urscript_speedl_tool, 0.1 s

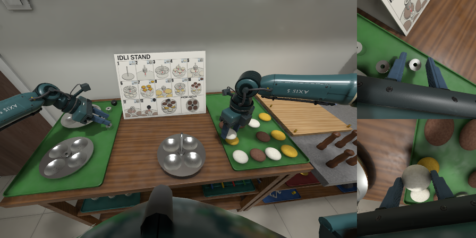R 201 407 353, 0 100 0, 86 0 52, 54. L -320 418 439, 55 79 27, 44 0 -90, 39. Base. Camera 480, 0 69 72, 100 0 0

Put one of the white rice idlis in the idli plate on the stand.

speedl(in_tool([0.072, -0.226, -0.021, 0.03, 0.02, 0.60]), a=5) # right
rq_move(134) # right
speedl(in_tool([0.000, 0.000, 0.000, 0.00, 0.00, 0.00]), a=5) # left
rq_move(165) # left
set_base([0.000, 0.000, 0.00])
